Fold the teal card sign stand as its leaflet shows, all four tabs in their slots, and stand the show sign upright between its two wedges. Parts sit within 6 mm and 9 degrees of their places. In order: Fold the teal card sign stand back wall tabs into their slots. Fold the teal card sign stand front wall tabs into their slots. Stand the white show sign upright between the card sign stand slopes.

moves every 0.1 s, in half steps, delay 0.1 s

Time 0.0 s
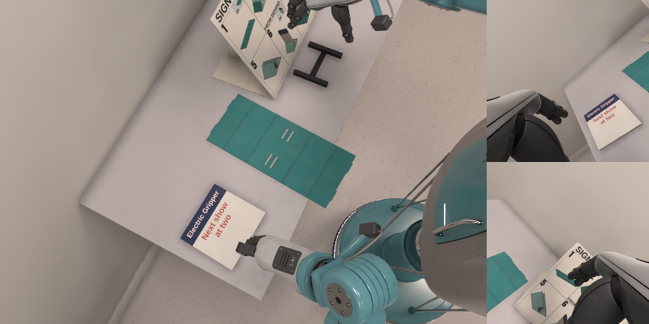C571 R525666376500600500407500537096t515488623i521606624m504606625e589667400 L502675266500600500593500463096t515512623i521394624m504394625e530674202

hold
B502502494
B505508479
B510515462
B514519451
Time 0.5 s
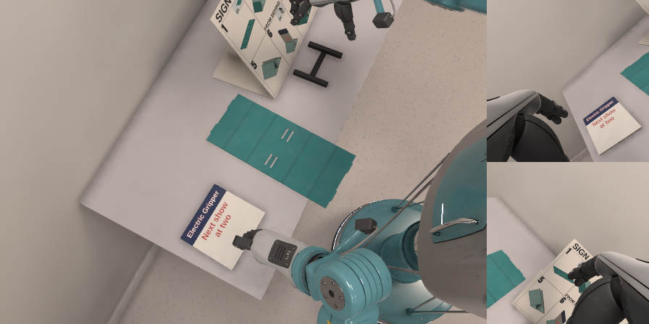C571 R527666379500600500409500541096t515488623i521606624m504606625e591667400 L500675269500600500591500459096t515512623i521394624m504394625e526674203

B514519450
B511515460
B506508478
hold
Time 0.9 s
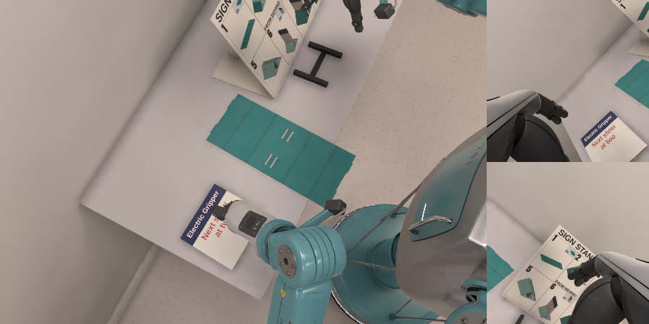C571 R531667385500600500415500552096t515488623i521606624m504606625e599667398 L490675280500600500585500448096t515512623i521394624m504394625e507674212

hold
hold
hold
hold
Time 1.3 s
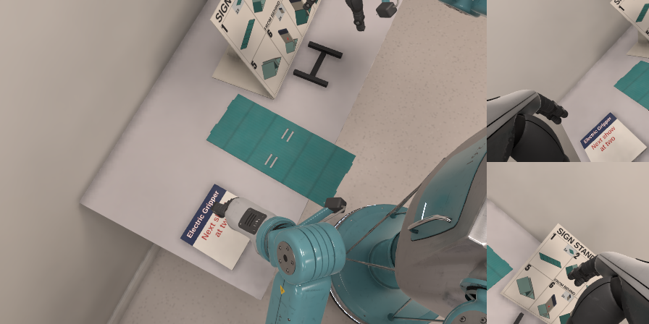C571 R532666385500600500415500553096t515488623i521606624m504606625e600667397 L490675280500600500585500447096t515512623i521394624m504394625e506674212

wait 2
R500506500 L500506500
R499520502e499518502 L497520500e496514499
R499536502e495534506 L496538502498500499500e492534501
R497550500e497544510 L494558505498500496500e493548502
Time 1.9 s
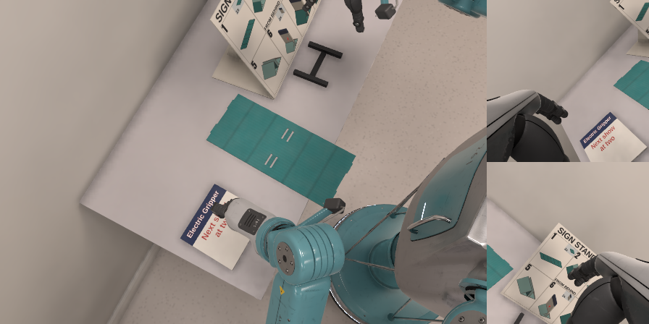C571 R532668385500600500415500553096t515488623i521606624m504606625e600669398 L490677280500600500585500447096t515512623i521394624m504394625e506675212

R497556500e505542514 L492570507498500496500e501554498
R500554500e505540514 L495566504498500496500e501552498
R503544500e498538513 L496554502498500496500e496548502
R500540500498500499500e495536514 L493554502498500496500e495548504
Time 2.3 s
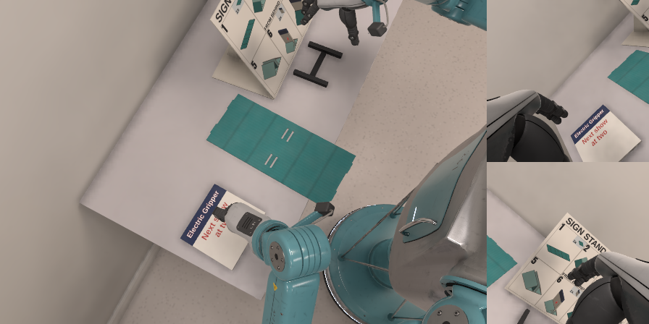C571 R531680385500600500415500553096t515488623i521606624m504606625e600678400 L489690281503600498585497447096t515512623i521394624m504394625e506686212

R500540500e496534515 L493554502498500496500e495548504
R500538500500500500500e496534515 L495552504e494546505
R503528500e491532516 L498540503498500499500e487544510
Re490518510 L499522502498500499500e487528510
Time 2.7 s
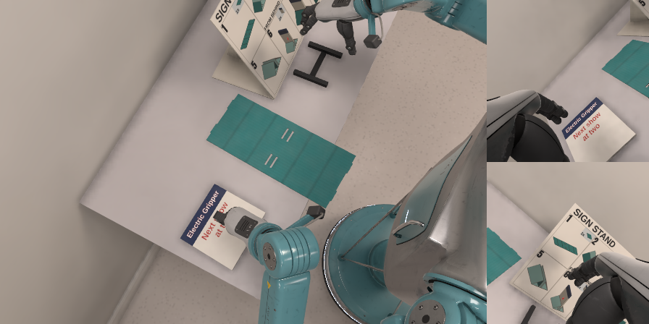C571 R531688385500600500415501553096t515488623i521606624m504606625e600685403 L488702282505600497585494447096t515512623i521394624m504394625e505696212

hold
hold
R501502498500500500500
hold
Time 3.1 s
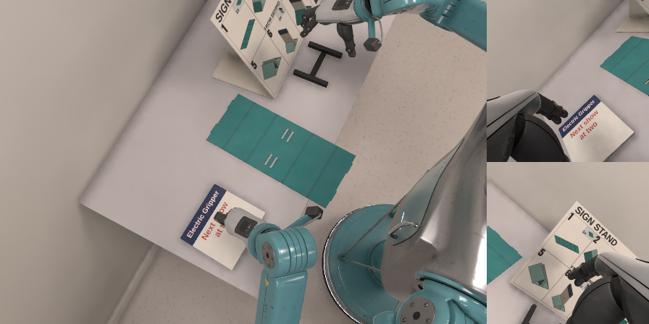C571 R532689385500600500415500553096t515488623i521606624m504606625e598688404 L488704282506600496585493448096t515512623i521394624m504394625e503699214

hold
Li499500500m500504500
Li498500500m500524497
Li496500500m501551480
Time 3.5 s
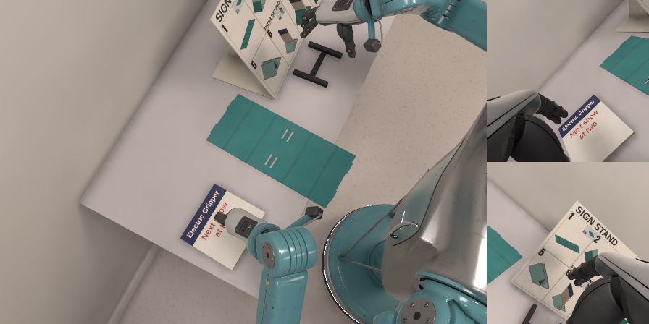C571 R532689385500600500415500553096t515488623i521606624m504606625e598688404 L488704282506600496585493448096t515512623i521394624m504394625e503699214

Li495500500m502555456
Lm501535456
Lm501513472
hold
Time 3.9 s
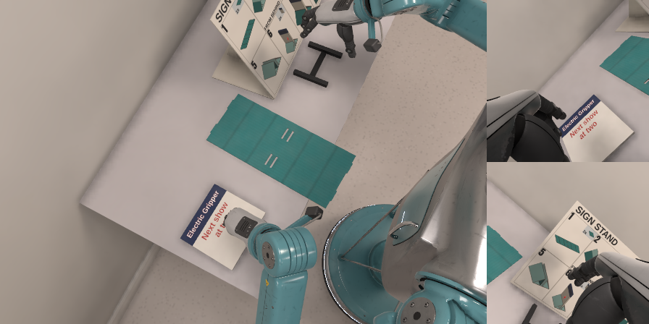C571 R532690385500600500415500553096t515488623i521606624m504606625e598688404 L488704282506600496585493448073t515512623i516395624m505454587e503699214

Lm501502495
hold
Rt511507502i500505498m500502500
Rt543532499i502515493m500510498 Lm500500499
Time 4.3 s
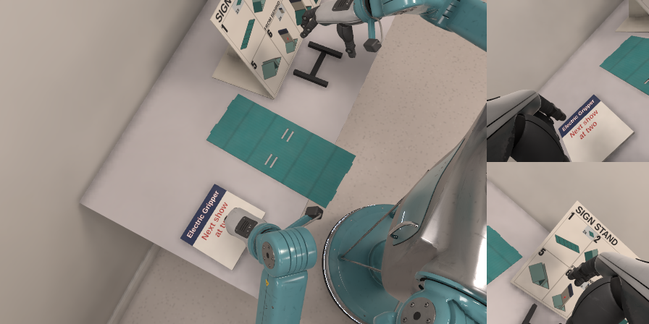C571 R532690385500600500415500553096t515488623i521606624m504606625e598688404 L488704282506600496585493448071t515512623i515396624m506457576e503699214

Rt559563483i504530481m500524494
Rt546586463i505529479m500538483
Rt503588452i504525478m500535480
Rt484558466m500518488
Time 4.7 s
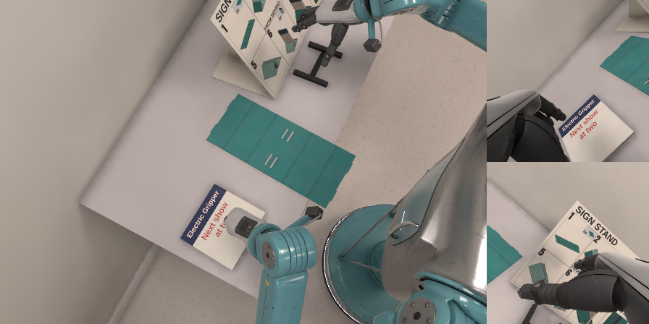C571 R532690385500600500415500553062t580559601i525634607m504638615e598688404 L488704282506600496585493448071t515512623i515396624m506457575e503699214

Rt482526485i501504496m500509492
Rt492505499i498493507m500499501
Rt494491507i491465525m500471516
Rt489477512i491434529m500418513
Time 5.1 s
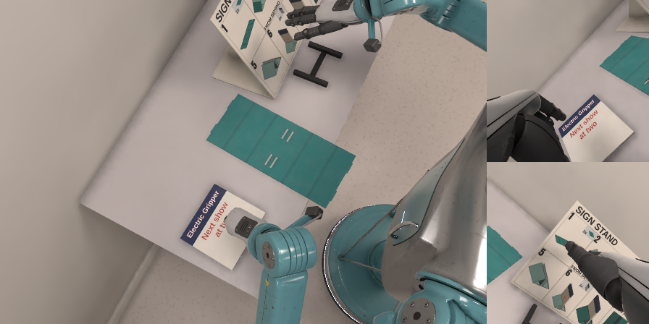C571 R532690385500600500415500553031t562600577i526641600m504651605e598688404 L488704282506600496585493448071t515512623i515396624m506457575e503699214

Rt478463509i494424519m502400474
Rt468455498i498440504m502427452
Rt474466493i499469497m502471457
hold
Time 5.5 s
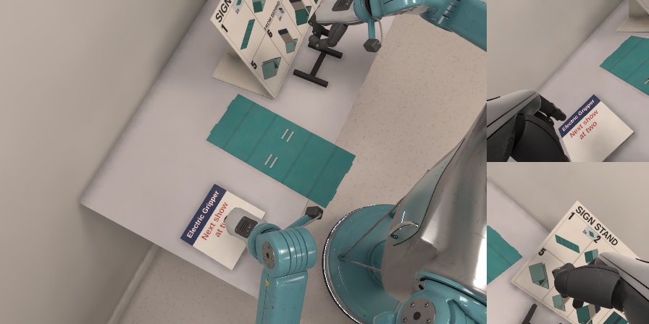C571 R532690385500600500415500553000t539567588i517564628m505548592e598688404 L488704282506600496585493448071t515512623i515396624m506457575e503699214

Rt492491497i500496499
Rt496496498
R499504494500496500500i501496499m500500499 L499500502504500498500
R497506488500490503500i501496499e512496507 L498502506508500496500t500499500i500501500e502494487
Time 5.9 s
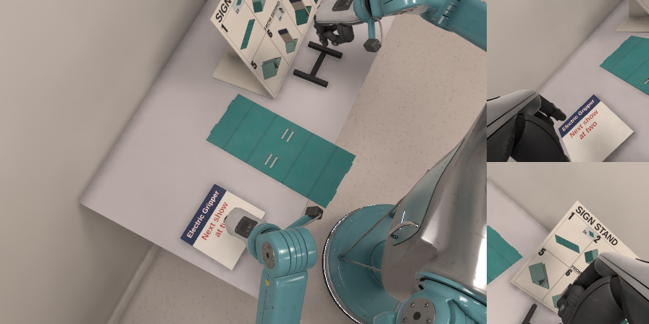C571 R532690385500600500415500553000t522545581i517552626m506544575e598688404 L488704282506600496585493448071t515512623i515396624m506457575e503699214

R497512478499480504500e523492512 L499506512512500494500t500498501i500504501e502488477
R497516468498472506500e530492513 L498508516517500490500t500491502i500509502m500500498e505488469
R495522459497466508500e530502507 L499508519522498487500t500495502i500499500m500500499e514498471
R492524457498464509500 L497508520525498486500t500490502i500501500m500500499
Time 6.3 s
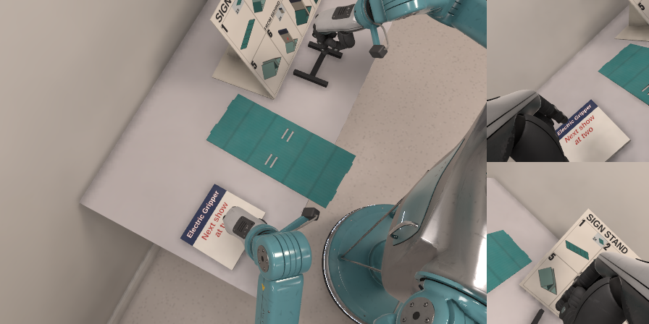C571 R531692380498600499409498541000t521545580i517548625m506544574e602687406 L488705284511599504584493447064t515510624i516404627m506457574e504698210

R493524455498464509500 L497508520525500486500t500498500i500495498m500500501
R493524455497464508500 L497508520524500488500t500496501i499500500
R495524456497462508500 L497510520524498488500t500503499i500492498
R494524458497462510500 L498510523525498486500t500498499i500498498
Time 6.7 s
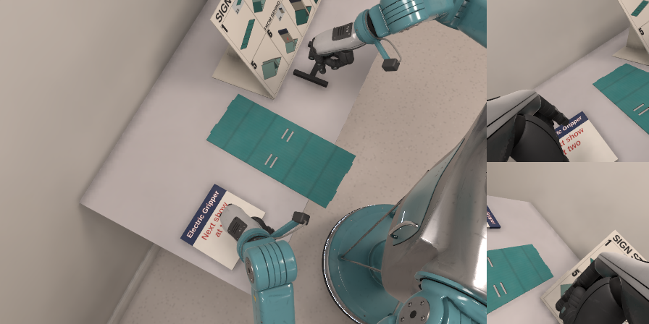C571 R529697371492600497402493516000t521545580i517548625m506544574e607690405 L488707289520596522584494446056t515503625i515406627m506457574e509701206

R492524457497464510500 L499510522525498486500t500499499i500504499
R492524457497464508500 L497512520524498488500t500497499i500508499
R492524457497464508500 L497512520524498488500t500496500
R492524457497462508500 L498510523525500486500t500495500i500499499
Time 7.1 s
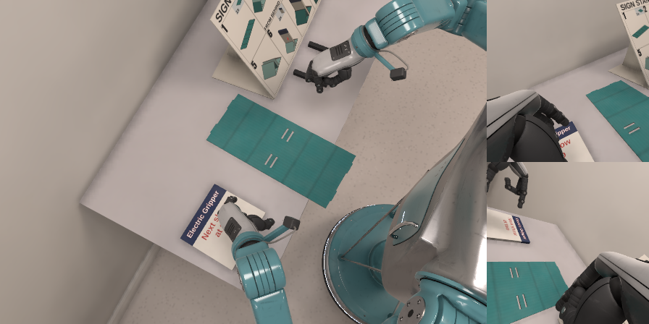C571 R528702362487599493401487489000t521545580i517548625m506544574e610694404 L488709295529588538584495447053t516501624i515409627m506457574e515706205

R492524457498462509500 L498510523525500486500t500494500i500503500
R492524457498464509500 L496512522524498488500t500495500i500505500
R492524457497464508500 L499512522525498486500t500495500i500505500
R492524457497464508500 L499512522525498486500t500495500i500505500
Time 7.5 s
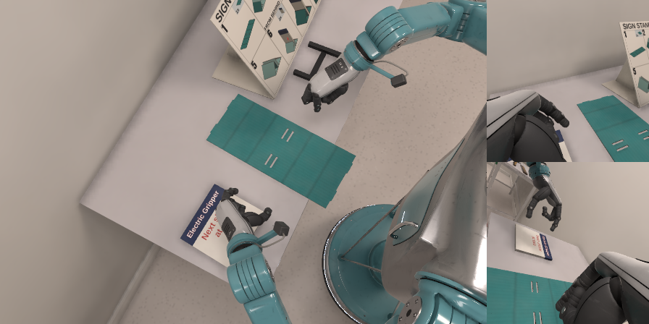C571 R526707352484598488409481463000t521545580i517548625m506544574e610697402 L487711300537576553584497446045t516495624i515412626m506457574e521711206

R494524458497464508500 L498512523525498486500t500495500i500505500
R494524458498462509500 L498512523524498488500t500496500i500505500
R492524457498462509500 L499512522524498488500t500496500i500505500
R492524457497464508500 L499512522524498488500t500496500i500505500
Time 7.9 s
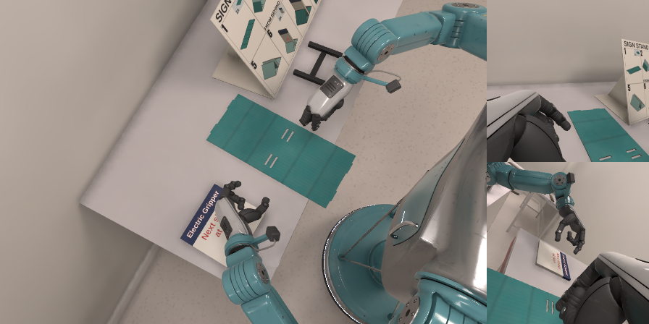C571 R524712343483597481423475441000t521545580i517548625m506544574e608699399 L487712305543562566585498447037t516490624i515418625m506457574e527715209

R492522457497464508500 L499512522524500488500i500505500
R491522461498466509500 L499512522524500488500t500496500
R493516470498474506500 L500510517517498490500t500496500
R495512479499482504500 L499506512512498494500t500499500i500501500
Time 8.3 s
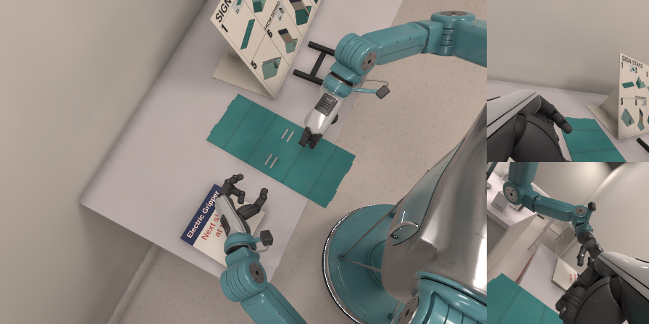C571 R523717334483595476443470424000t521545580i517548625m506544574e603702396 L487714310548545575585500447030t515486624i515424626m506457574e533719213

R500506490 L500502507t500493499i500508499m500500498
R501502496500496500500 L500500503503500500500t500499500i500501500m499500500
Lt500499500i500499500m500500501
Lm500500501
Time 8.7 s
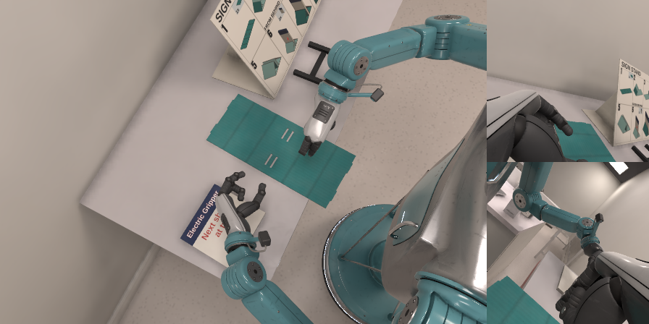C571 R522718331484595474450469419000t521545580i517548625m506544574e600702394 L487715312548539578585500447024t515481624i515428625m506457573e534720214

R500502500
R500520503496502502500 L494502505
R502542507495502504500 L483504513
R503568512491500506500 L467506525
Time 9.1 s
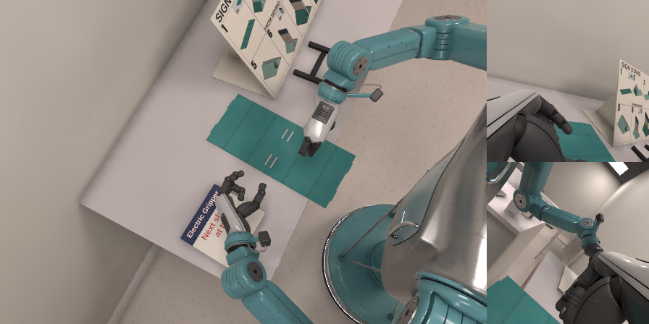C571 R522720331483595473450468419000t521545580i517548625m506544574e601703394 L487715312548539578585500447026t515482624i515425625m506457574e534720215

R503588512487500508500 L453508537
R503584510 L442512544
R502566507495500504500 L440512548500500500500
R500540503 L438512546
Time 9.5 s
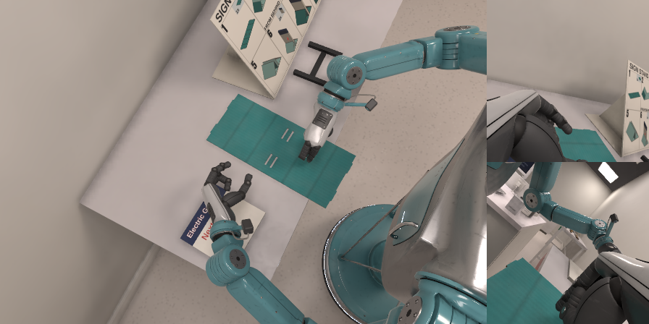C571 R523736333479592466451460422000t521545580i517548625m506544574e609709390 L477717319549539578585500447026t515482624i515425625m506457574e526720223

R500524500 L438512546
R505516496 L437512548
R510516493 L437514548
R514516491 L441514546
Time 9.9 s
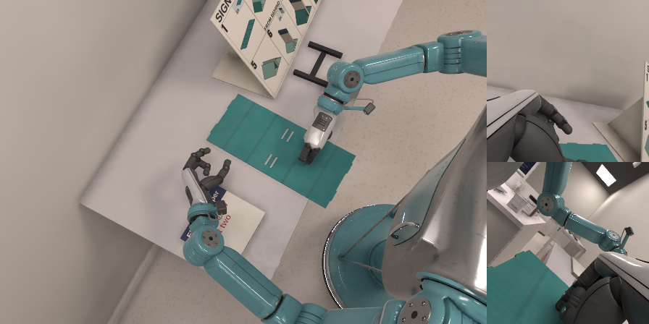C571 R523740333477591465452458423000t521544580i517548625m506544574e611710389 L465719329549539578585500447026t515482624i515425625m506457574e517716235

R518516486i500499500 L447518541
R516510489 L462526534
R510502493502500497500 L475534527
R518494489503500492500i500496499 L486542519
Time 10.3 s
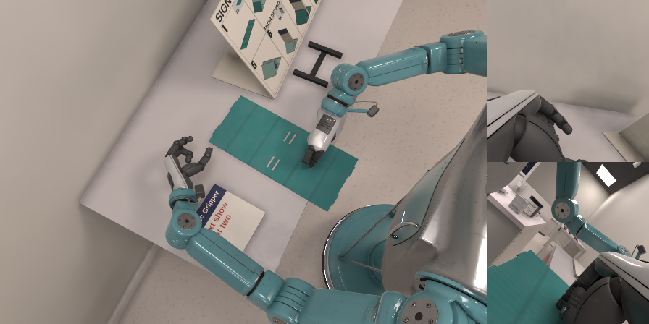C571 R525740332477591465452458423000t521544580i517551625m506544574e613710389 L454723338549539578585500447026t515482624i515425625m506457574e509711246

R533486479505498484500 L493544517
R551482465505498474500i500497499 L496544515
R563486455507498468500i500499500 L496542515
R562494456505498469500i500501500 L497536510498500499500
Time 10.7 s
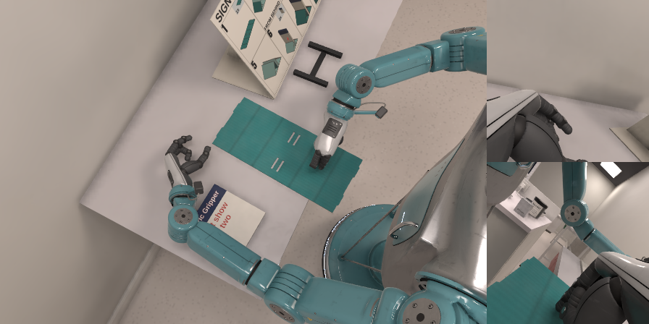C571 R532738328488594467448466422000t521544580i517547624m506544574e613709391 L452732342549539578585500447026t515482624i515425625m506457574e509709253

R547496467503498475500 L500524507
R526496482502498487500 L499512502
R510498493 L499504502
hold
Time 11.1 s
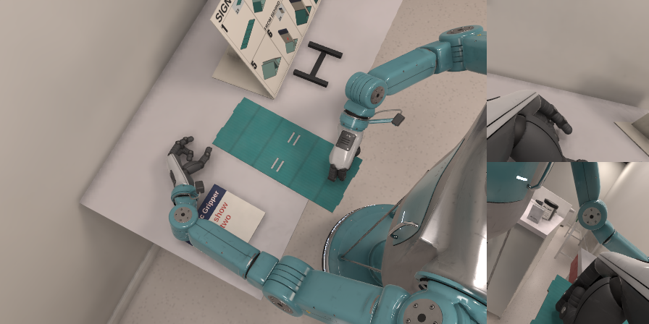C571 R542737321504595470444478420000t521544580i517547624m506544574e612709391 L451738343549539578585500447026t515482624i515425625m506457574e508708256

R500502500498500499500
hold
hold
R498504499 L501502498
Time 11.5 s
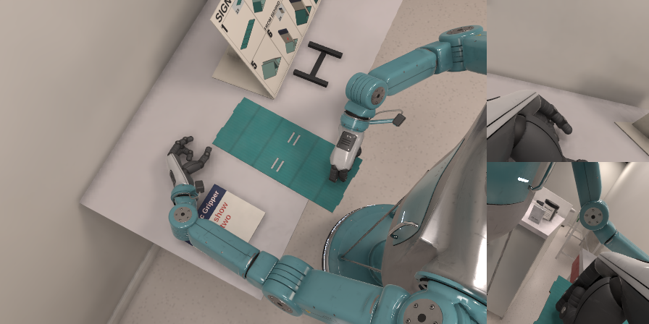C571 R543737320505595470444478420000t521544580i517548624m506544574e612709391 L451738344549539578585500447026t515482624i515425625m506457574e508708256

R500512497
R500518497 L504504498
R500520497 L507504498
R500520497 L507504498
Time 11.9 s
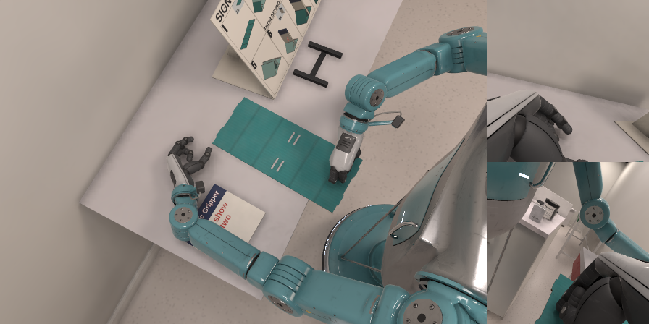C571 R542739320505595470444478420000t521544580i517548624m506544574e613710390 L452738343549539578585500447026t515482624i515425625m506457574e508708256

R501518498i499503501 L504504498
R500512500 L503502502
R500508500 L507500508
Ri500502501 L513502517
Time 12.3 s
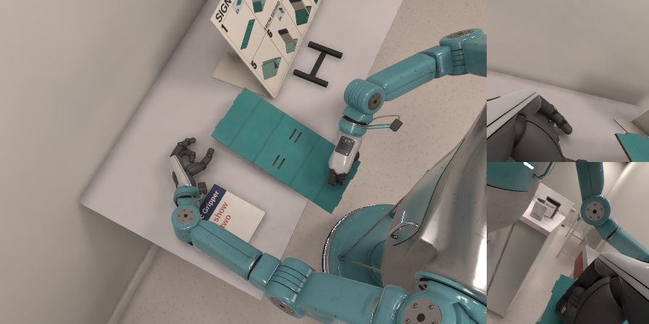C571 R542742320505595470444477420000t521544580i517549625m506544574e613711389 L453739343549539578585499447026t515482624i515425625m506457574e509709255

R500502500 L517502525
L517502530
Ri500497499 L517502530
R500498500i500495498 L515502524
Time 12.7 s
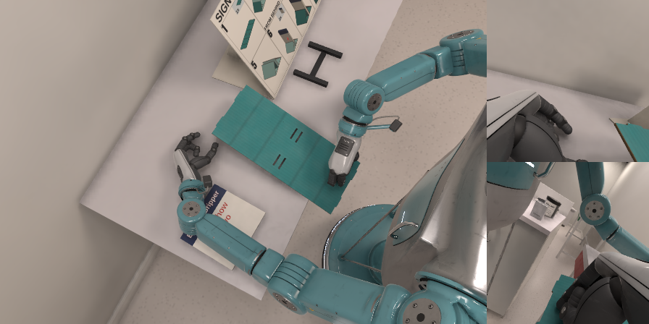C571 R542743320505595470444477420000t521544580i517551626m506544574e613711389 L456739348549539578585500447026t515482624i515425625m506457574e511710257

R500494500 L511502516
R499488502i501496498
R496484502i500499500
R487476508503500502500i500501500
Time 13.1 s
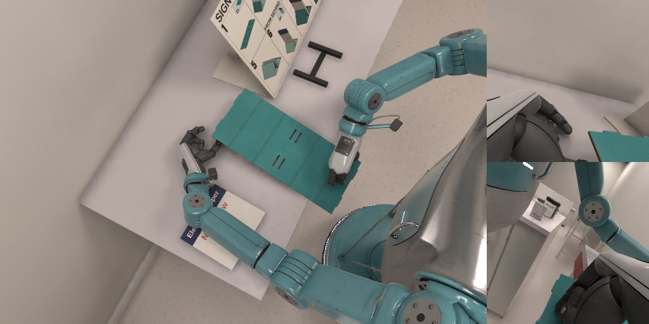C571 R542742320505595470444477420000t521544580i518546623m506544574e613710389 L458739351549539578585500447026t515482624i515425625m506457574e512710259

R473466513505500506500 L500500500
R455460521506500512500i500501500
R436460530509500514500
R421468536511500518500i500502501
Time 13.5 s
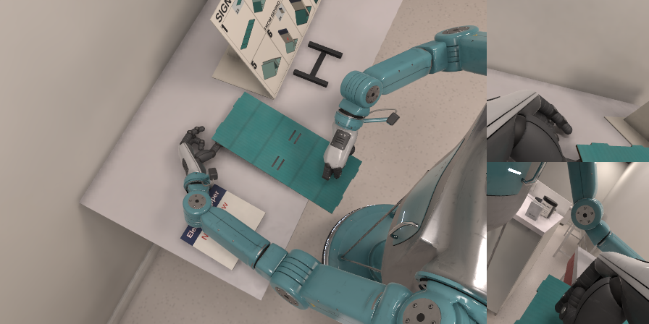C571 R537735323501596473445477419000t521544580i518545624m506544574e609708391 L458739351549539578585500447026t515482624i515425625m506457574e512710259

R411478539511500518500
R406486543513502520500
R402490545513502522500
R401494543513500522500i499501500
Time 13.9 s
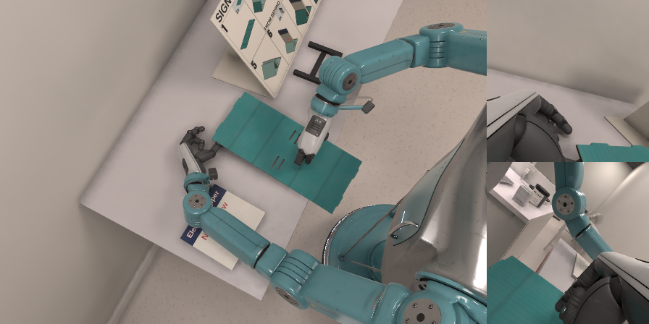C571 R516730332486597482448477417000t521544580i518547624m506544574e594704390 L458739352549539578585500447026t515482624i515425625m506457574e512710259

R401496543513500522500
R406502540515500521500
R415510537513500520500
R433522530511500518500
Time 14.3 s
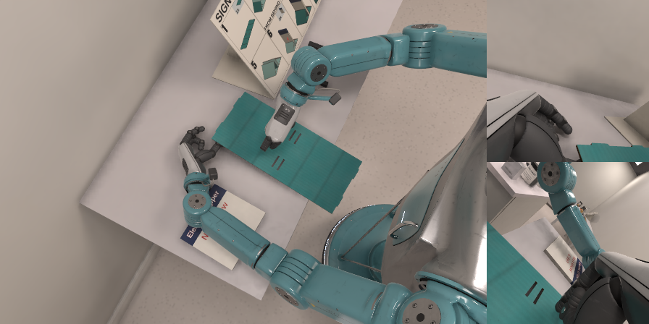C571 R497729341473596490452478415000t521544580i518546624m506544574e586701388 L458739352549539578585500447026t515482624i515425625m506457574e512710259

R452534521509502514500
R470540513507502510500
R482540507
R492536504502500504500
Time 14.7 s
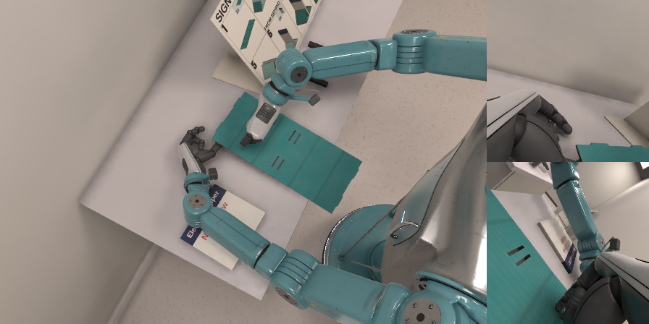C571 R485735346464593496454478414000t521544580i518546624m506544574e581701384 L458739351549539578585500447026t515482624i515425625m506457574e512710259

R499534502
R503534502i500503501
R503536502 Lt505503501
R502536501i499504501 Lt505504501
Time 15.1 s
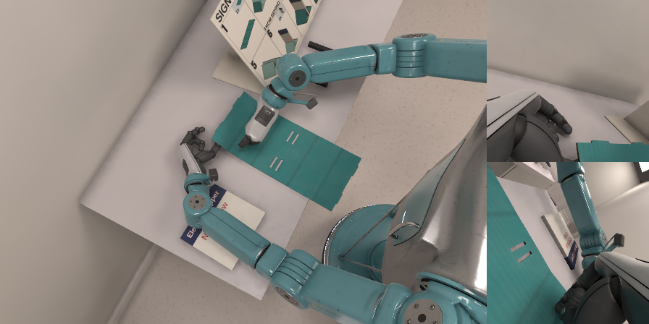C571 R484738346461592496455477414000t521544580i518544623m506544574e581702382 L458740351549539578585500447023t512479624i515425625m506457574e512710259

L499498504t506505501
R503530502i499505502
Ri499506502 Lt507505501
Ri499506502
